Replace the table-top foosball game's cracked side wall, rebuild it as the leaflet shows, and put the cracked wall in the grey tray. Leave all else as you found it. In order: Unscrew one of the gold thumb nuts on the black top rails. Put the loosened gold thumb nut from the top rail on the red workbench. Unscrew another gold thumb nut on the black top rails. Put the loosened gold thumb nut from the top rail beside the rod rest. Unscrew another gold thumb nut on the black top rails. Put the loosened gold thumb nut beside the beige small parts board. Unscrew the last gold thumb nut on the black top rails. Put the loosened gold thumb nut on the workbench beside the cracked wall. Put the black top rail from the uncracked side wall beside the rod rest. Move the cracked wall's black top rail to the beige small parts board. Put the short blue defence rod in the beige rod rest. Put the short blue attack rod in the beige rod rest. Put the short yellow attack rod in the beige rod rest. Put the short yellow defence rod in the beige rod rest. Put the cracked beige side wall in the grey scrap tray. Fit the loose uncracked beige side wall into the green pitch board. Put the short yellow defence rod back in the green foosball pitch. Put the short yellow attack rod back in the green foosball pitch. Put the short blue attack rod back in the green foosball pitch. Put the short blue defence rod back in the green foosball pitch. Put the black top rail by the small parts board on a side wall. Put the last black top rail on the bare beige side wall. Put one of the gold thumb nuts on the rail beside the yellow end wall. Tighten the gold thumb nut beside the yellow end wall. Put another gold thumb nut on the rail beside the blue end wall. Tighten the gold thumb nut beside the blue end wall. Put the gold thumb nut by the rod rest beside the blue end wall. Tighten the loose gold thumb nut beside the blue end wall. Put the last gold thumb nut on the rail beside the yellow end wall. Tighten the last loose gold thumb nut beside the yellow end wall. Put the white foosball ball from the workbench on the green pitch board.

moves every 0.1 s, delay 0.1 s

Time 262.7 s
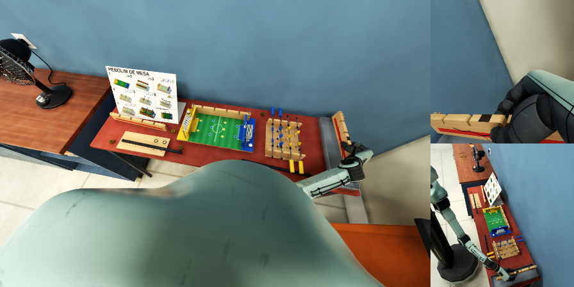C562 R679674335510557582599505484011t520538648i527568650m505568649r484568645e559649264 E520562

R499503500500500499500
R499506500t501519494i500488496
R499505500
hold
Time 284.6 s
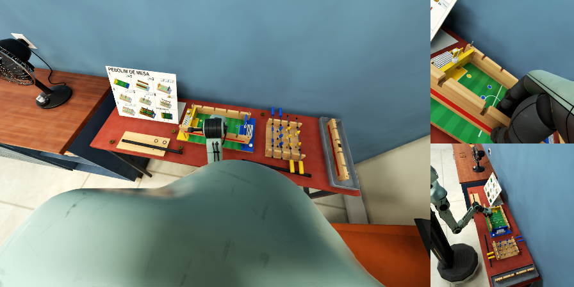C562 R502666354500600497522503597010t519538648i530567650m507567649r486552567e504666256 E520562

hold
hold
hold
R500504500
R501509499
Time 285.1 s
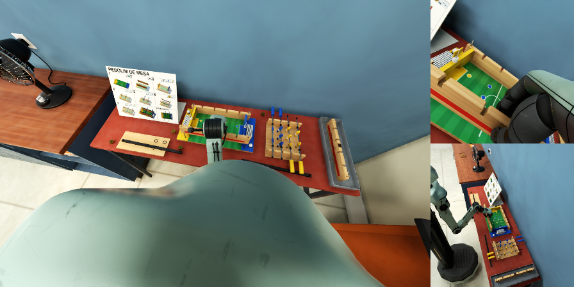C562 R502667354500600497522503597010t519538648i530567650m507567649r486552567e504666255 E520562

R501511499
R500511499
R499511500501500500500
R499511500
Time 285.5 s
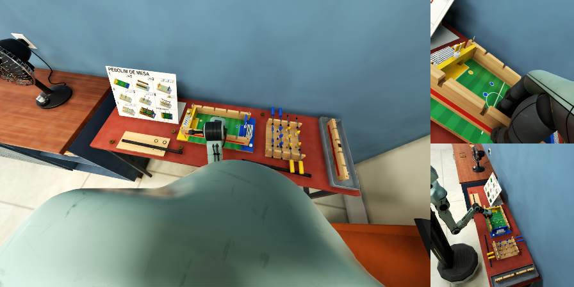C562 R502672354500600497522503597010t519538648i530567650m507567649r486552567e504666251 E520562

R500511500
R500511499
R500511499
R500511500
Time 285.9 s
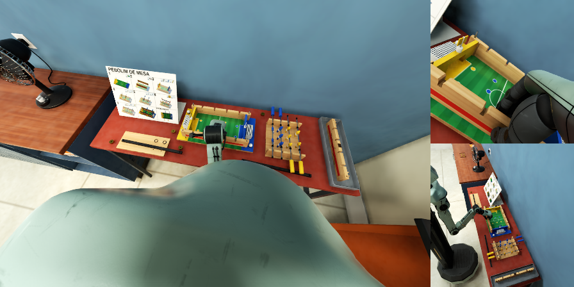C562 R502677354500600498522502597010t519538648i530567650m507567649r486552567e505666247 E520562

R501512500
R501511500
R500509500
R500506500
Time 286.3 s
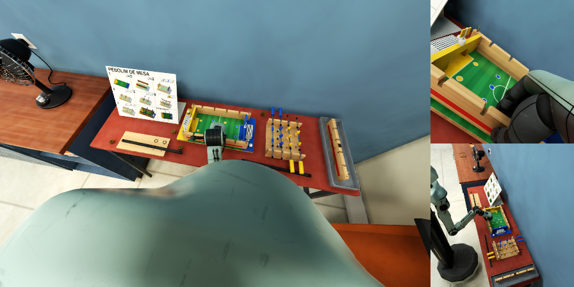C562 R502682354500600498522502597010t519538648i530567650m507567649r486552567e505666245 E520562

R500503499
hold
R500501500
hold
R500502500t501517495i499492497m500492497
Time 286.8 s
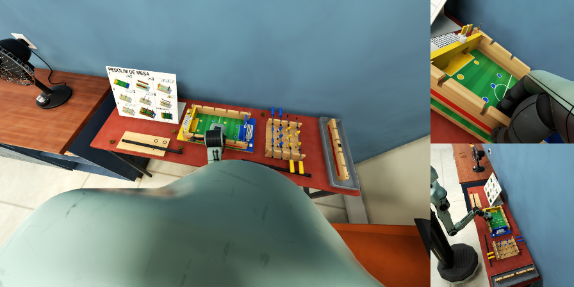C562 R502684354500600498522502597011t519538648i530567650m508567649r486552567e505666244 E520562

Rt500506499i500497499m500497499
Rt500499500i500501500m500501500
hold
Ri500501500m500501500
R500500499t500500499i500501500m500501500
Rt500498500i500503500m500503500
